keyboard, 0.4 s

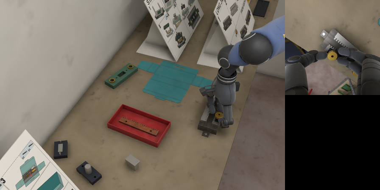R 257 943 866, 0 100 -1, -19 1 98, 29, tips 0 -26 159, 15 25 160, -15 25 160. Base. Camera 987, -1 69 72, 100 1 0

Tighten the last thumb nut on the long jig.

> x10 thumb 0 5 0 index 0 -4 0 middle 0 -4 0
